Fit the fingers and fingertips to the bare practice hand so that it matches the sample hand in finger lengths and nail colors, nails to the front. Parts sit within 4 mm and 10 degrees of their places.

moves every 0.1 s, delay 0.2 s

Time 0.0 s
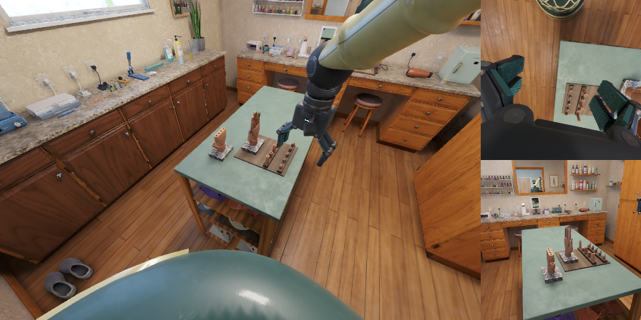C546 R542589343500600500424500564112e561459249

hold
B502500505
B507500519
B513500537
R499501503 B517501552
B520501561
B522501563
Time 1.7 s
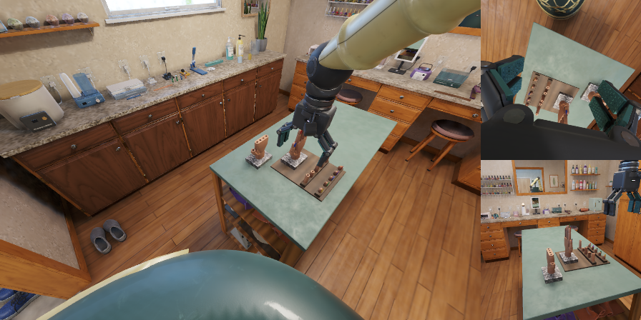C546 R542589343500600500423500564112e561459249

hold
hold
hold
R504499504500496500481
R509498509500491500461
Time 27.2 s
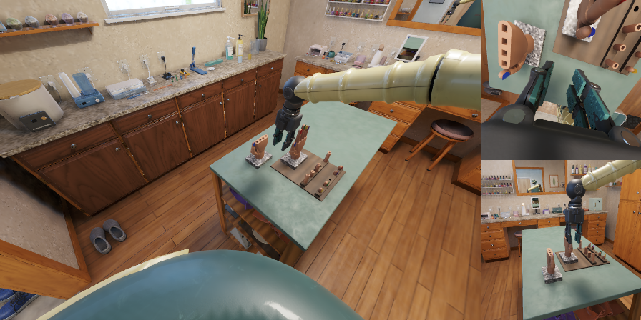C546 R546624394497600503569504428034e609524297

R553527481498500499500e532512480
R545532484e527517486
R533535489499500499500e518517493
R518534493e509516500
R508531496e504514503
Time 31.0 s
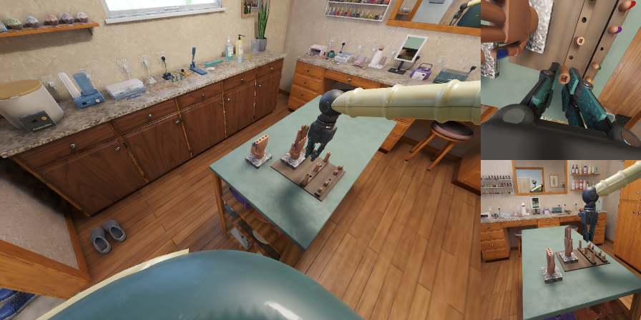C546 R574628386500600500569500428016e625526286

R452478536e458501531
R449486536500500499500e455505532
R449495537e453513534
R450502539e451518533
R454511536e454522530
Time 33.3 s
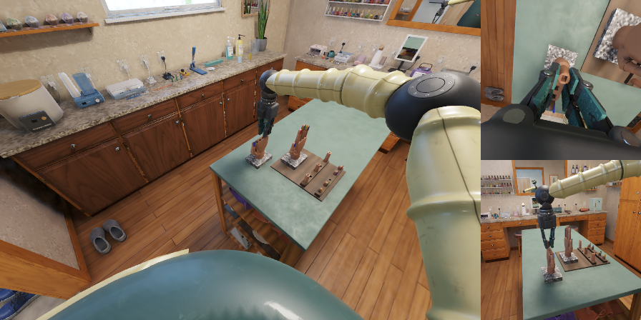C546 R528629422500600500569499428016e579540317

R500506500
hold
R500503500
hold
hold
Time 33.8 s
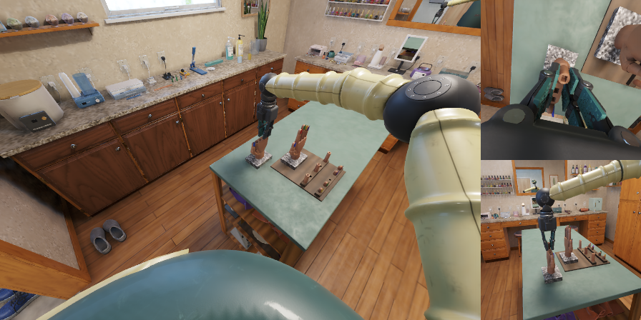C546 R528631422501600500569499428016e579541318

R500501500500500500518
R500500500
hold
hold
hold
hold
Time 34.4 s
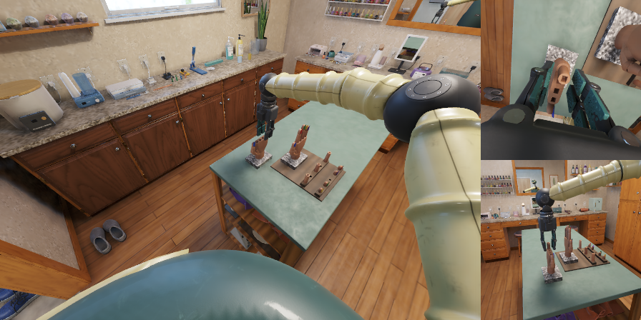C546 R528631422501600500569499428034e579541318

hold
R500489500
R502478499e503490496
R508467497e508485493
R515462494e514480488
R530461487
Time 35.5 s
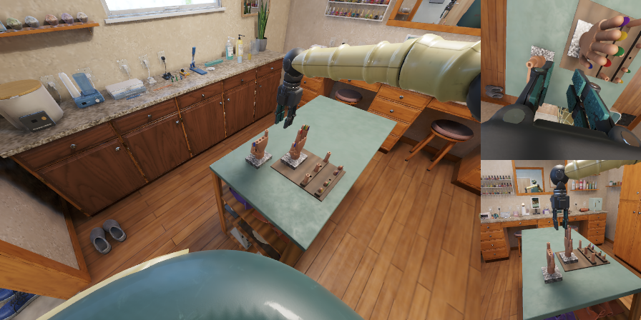C546 R549607412500600502569501428034e595526306

R562495472501500501500e548495464
R562503473501500501500e544500465
R561511474500500501500e541505466
R559516474500500501500e539509468
R554526475500500501500
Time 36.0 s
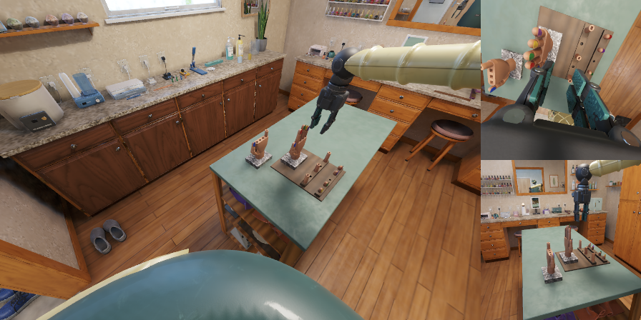C546 R586605396497600504569505428034e625521282

R548537477500500501500
R538549483
R527556489500500500500e519528494
R517558494e514531501
R509556496e508528505
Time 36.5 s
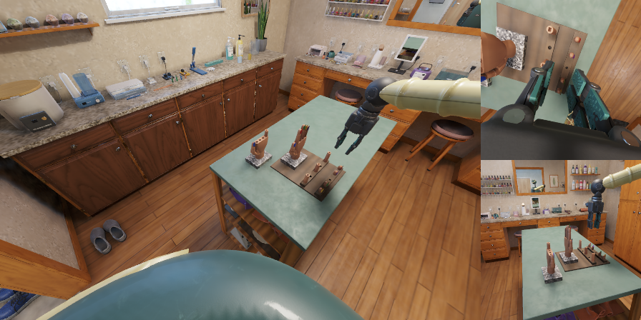C546 R608624386495600504569506428034e638528272

R504548497e504523506
R500538498
R499527499
R499517500
R500508500501500500500
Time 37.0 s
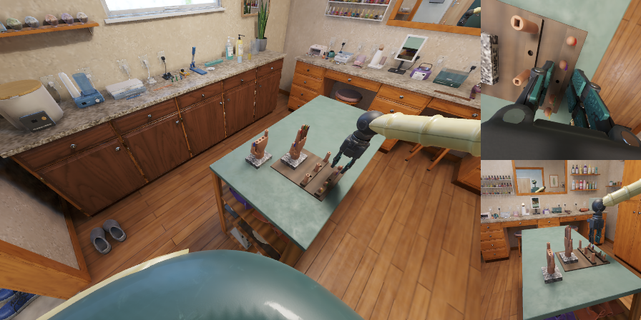C546 R611650384495600504569506428034e642542275

hold
hold
R499499500
hold
hold
R499507500
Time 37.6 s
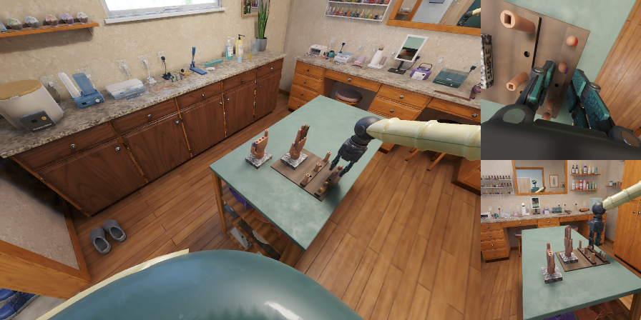C546 R611653384495600505569507428034e643545275

R498515500
R498519500
R500517500e501512504
R500512501
R500507501
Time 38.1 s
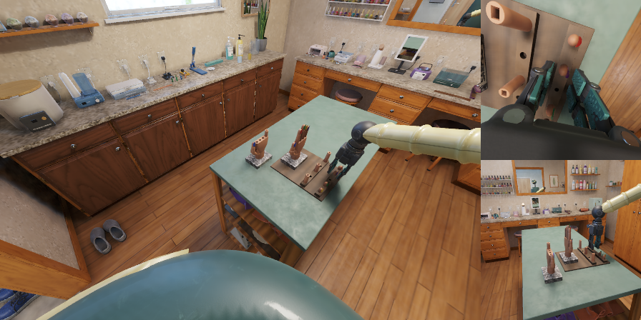C546 R611659384495600505569507428034e642547277

hold
R499501500
R500500500500500500475
R500500500
hold
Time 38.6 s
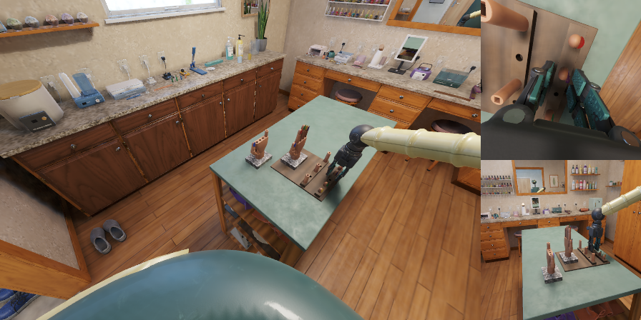C546 R611662384495600505569507428034e642550278

hold
hold
hold
R499492500
R499483500
R499470500
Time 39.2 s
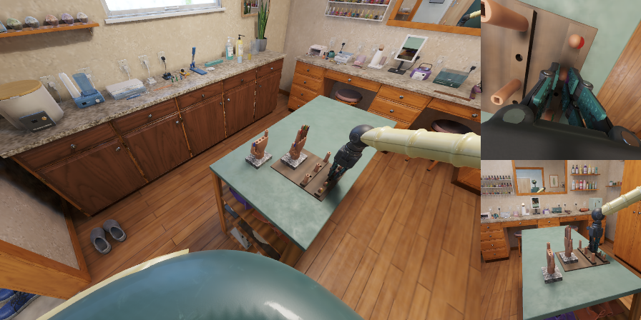C546 R611662384495600505569507428016e642550278

R499460499e500479491
R497449500e499476490
R493442502e496472491
R486437506e491470495
R477436510e486470501
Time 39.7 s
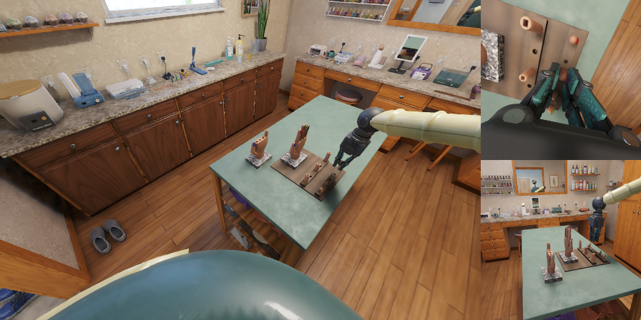C546 R610641384495600506569507428016e642540274

R468440514e480472508
R460446518e474475515
R451460522e469482523
R443470527e464487529
R438480528e461492532
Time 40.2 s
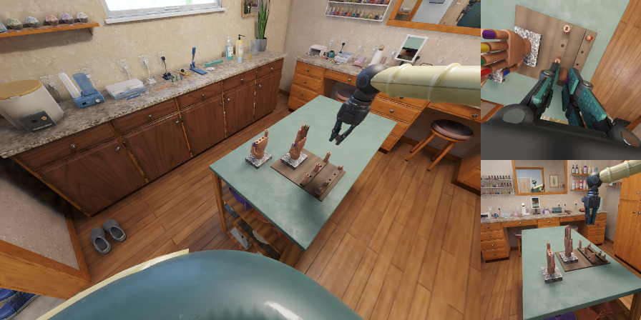C546 R594610391495600505569507428016e634525276

R437487526500499500500e460496532
R436495527e458501534
R435501530e454506536
R437510531e454512535
R440515530e454517534
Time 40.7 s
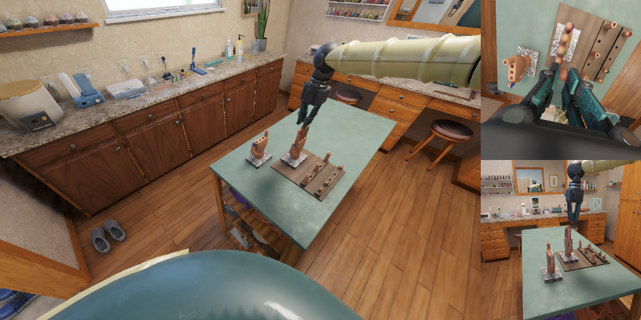C546 R561602406496600504569506428016e612521293

R446519527e457519530
R454522523e462519525
R466524516e473518518
R478524510
R491521504
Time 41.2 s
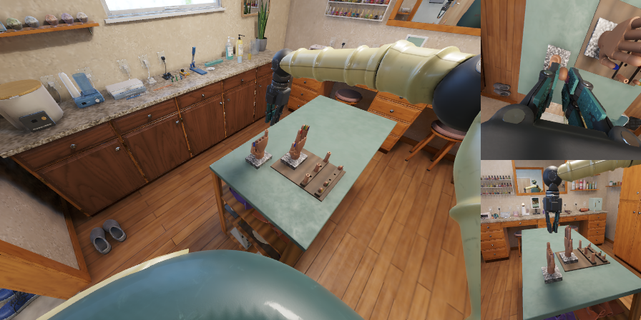C546 R532611420495600504570506428016e588530310

R498515501
R500508499
R500503499
hold
hold
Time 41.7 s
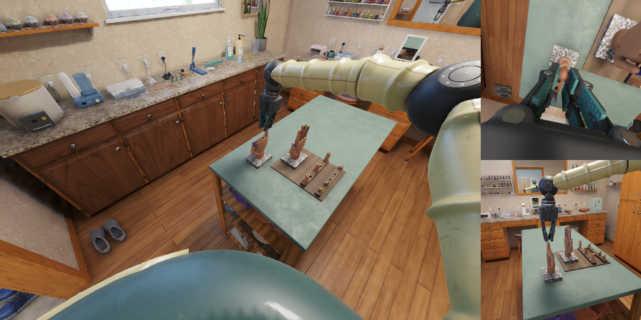C546 R528619422495600505569507428016e583535314

R500501500
R500503499
R500505499
R501505500
R500505500
R500505500
R500505500
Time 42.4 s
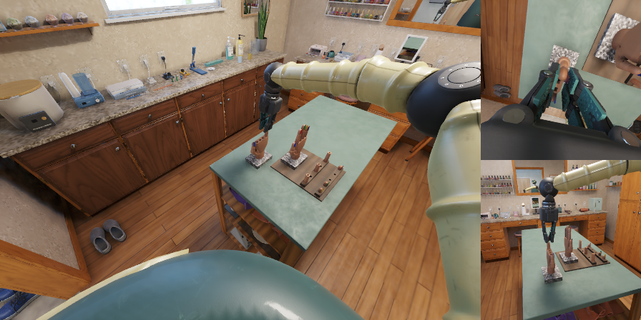C546 R528621422495600505569507428016e584536314

R500505500
R499505500
R499504500
hold
hold
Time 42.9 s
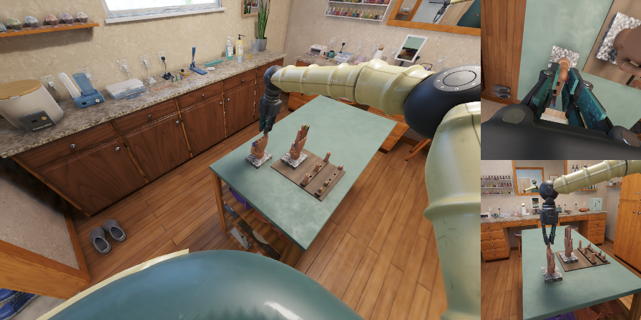C546 R528624422495600505569507428016e584537315

R500502500500500500518
R500500500
hold
hold
hold
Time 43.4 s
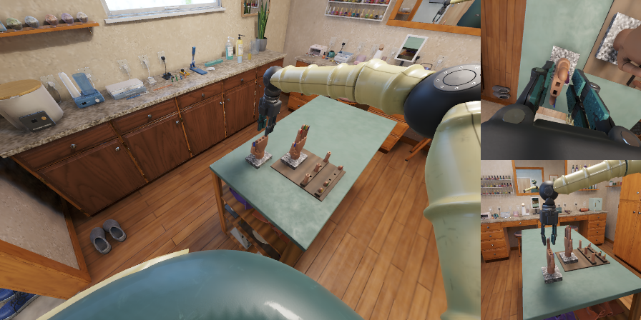C546 R528624422496600505569507428034e583537314

hold
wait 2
R500490499
R501479499
R505470497e506488493
R511467493
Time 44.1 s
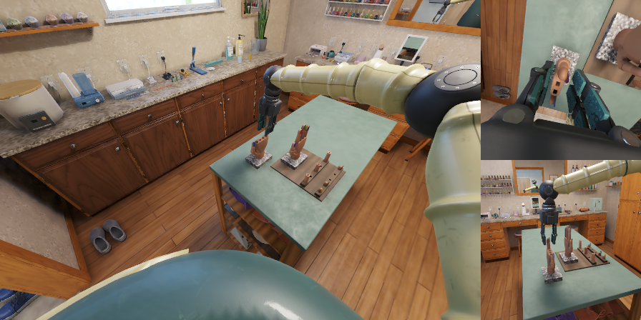C546 R528622422496600505569507428034e583536314

R525467487499500500500
R536469480
R547474476e539480474
R554480474499500500500e543484471
R559490472498500499500e543489470
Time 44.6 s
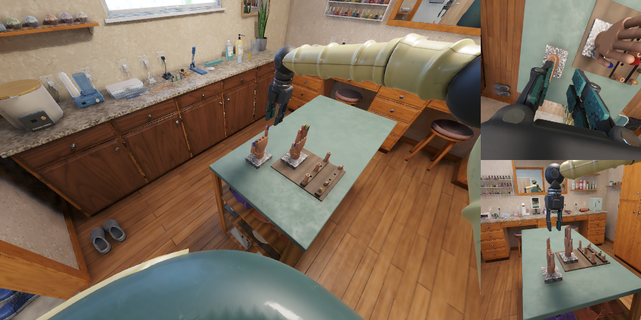C546 R538606416496600505569506428034e592525307

R559499470e542492469
R556508469498501499500e541496469
R555516470e538500471
R549528474e533507477
R541538479499500499500e529514483
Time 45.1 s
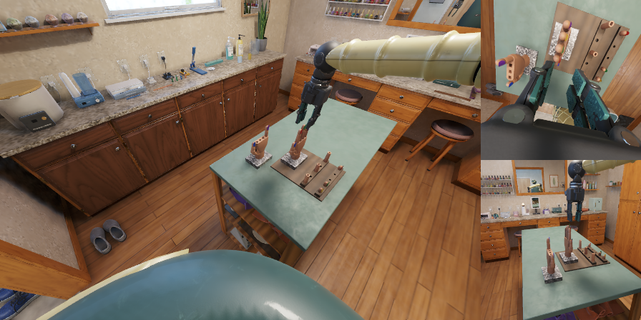C546 R568602401497600504569505428034e615520290

R530548485e522521493
R521556490e516525500
R512558495e509527506
R506554498e504526510
R502547499e502523510
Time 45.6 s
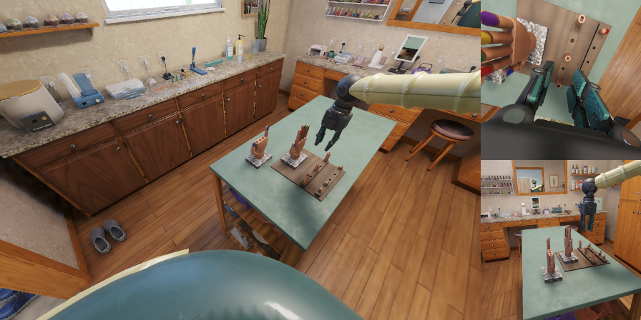C546 R588624391498600503569503428034e629528283

R500537499e501518508
R499525498e500512505
R499515498e500507503
R499506499
hold
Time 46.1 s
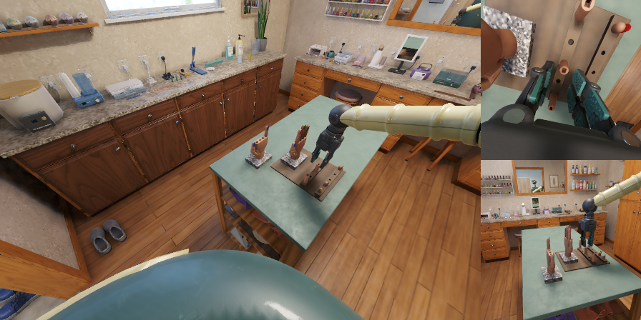C546 R589647390498600502569503428034e630539287

hold
R500500500
R500501499
R499507499
R498513498
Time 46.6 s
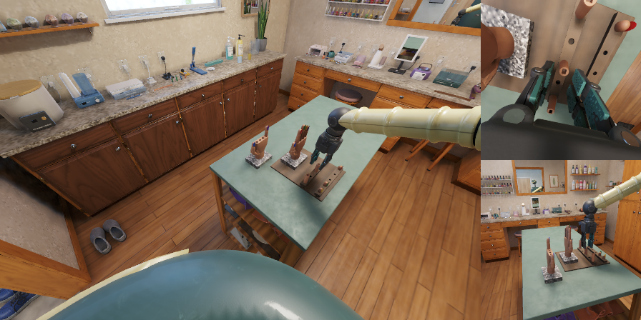C546 R589648390498600502569503428034e630540287

R499516498
R500515498
R500511499
R500507499
hold
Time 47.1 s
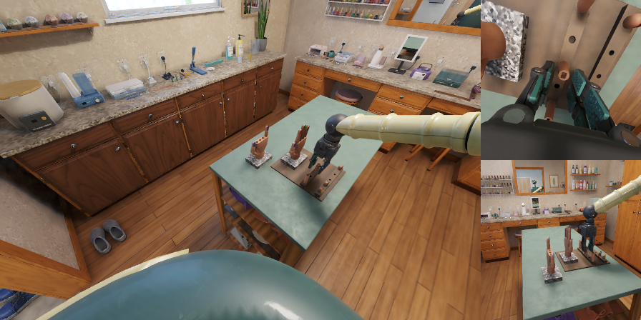C546 R589656389498600502569503428034e630543288

hold
R500499500500500500476
hold
hold
hold
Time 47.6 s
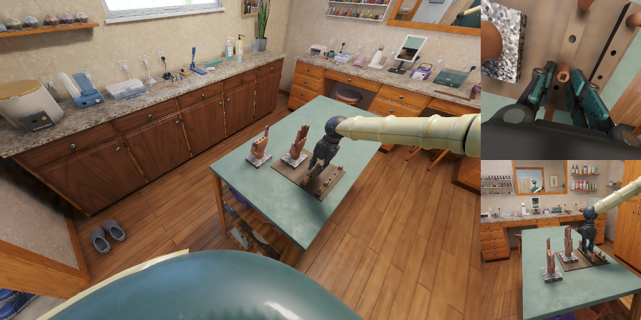C546 R589656389498600502569503428022e630543288

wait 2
R499493500e501499499
R499484500e501494497
R499473500e500487495
R499465501e500483493
R497453502e498477492
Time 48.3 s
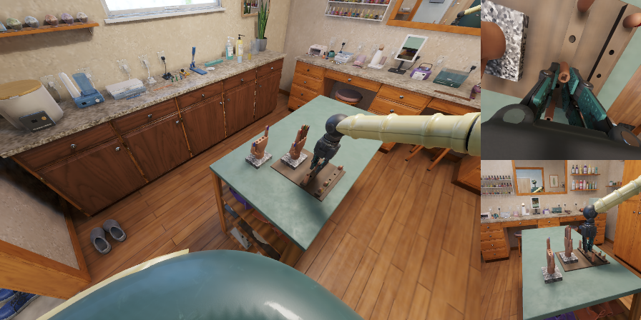C546 R589653389498600502569503428017e631542288

R495443502e495472492
R490438505499500500500e491471493
R484438508e486473498
R475442514e479475505
R466447518e473478511
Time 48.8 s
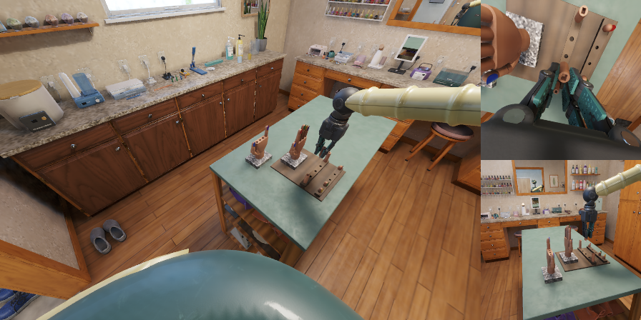C546 R586627390498600503569503428017e629529283

R457454521e467483518
R451462523e464488522
R446472523500500499500e460492525
R442482522e458496526
R440492522e456501527
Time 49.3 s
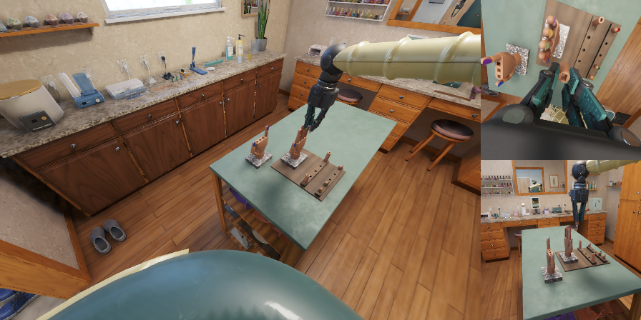C546 R567600400498600502569502428017e614518290

R440498524e454506528
R444506525e455512528
R449513524e458516526
R460520519e467517521
R473525513e477517517
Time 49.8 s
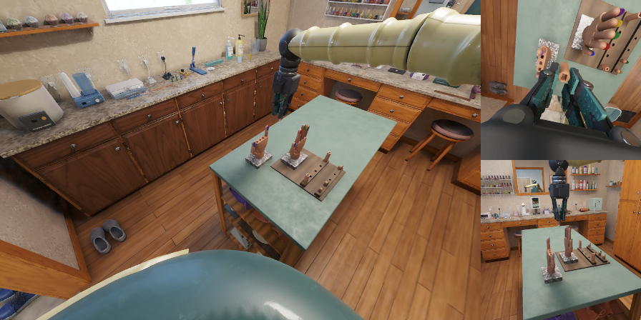C546 R536596412499600501569501427017e590520305

R486531506501500500500e491517511
R495537501
R500537500
R500532499
R500523499
